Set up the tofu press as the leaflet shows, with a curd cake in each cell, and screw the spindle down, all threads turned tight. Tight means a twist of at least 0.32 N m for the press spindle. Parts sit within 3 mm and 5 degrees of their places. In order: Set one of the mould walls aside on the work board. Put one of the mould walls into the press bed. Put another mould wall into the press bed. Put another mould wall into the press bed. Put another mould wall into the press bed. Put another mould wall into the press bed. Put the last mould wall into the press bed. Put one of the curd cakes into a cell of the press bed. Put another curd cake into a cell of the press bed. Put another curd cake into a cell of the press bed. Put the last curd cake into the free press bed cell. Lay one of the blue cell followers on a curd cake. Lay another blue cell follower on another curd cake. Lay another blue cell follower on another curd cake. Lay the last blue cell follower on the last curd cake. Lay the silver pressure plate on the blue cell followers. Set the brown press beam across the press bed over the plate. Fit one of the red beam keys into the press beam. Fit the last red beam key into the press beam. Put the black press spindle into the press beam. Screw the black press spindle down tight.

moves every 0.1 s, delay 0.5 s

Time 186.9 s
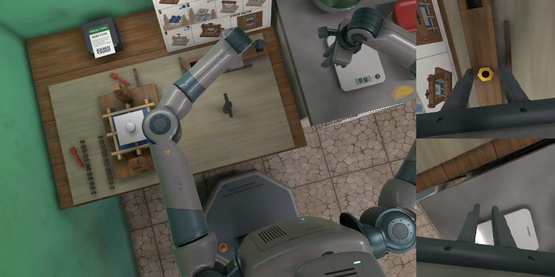C585 R598766341500600500526500597024e671714299 L515793355495598519525520405052e466720275

L450470457497474495500
L450470456497474495500
L450471456497474496500e456487466
Re498498501 L450470456497474496500
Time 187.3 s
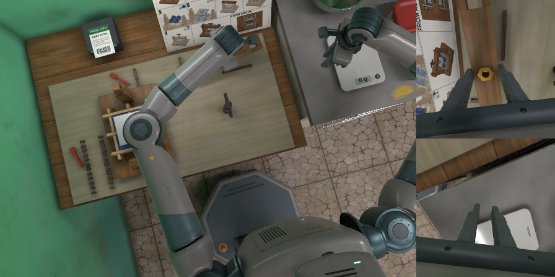C585 R598766341500600500526500597024e671714299 L507778347496598518541519411052e453713270

L450470457497474496500e460487463
L450470456497474496500e463489463
L450472456497474496500e464493460
L450471456497474497500e467491460
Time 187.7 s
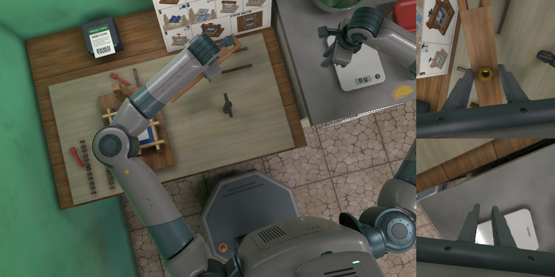C585 R598766341500600500526500597024e671714299 L490769334497599515566513426052e436709260

L450470457497474497500e470489460
L450470456496474497500e472490459
L451470456496474498500e474489458
L451471456496474498500e476490457
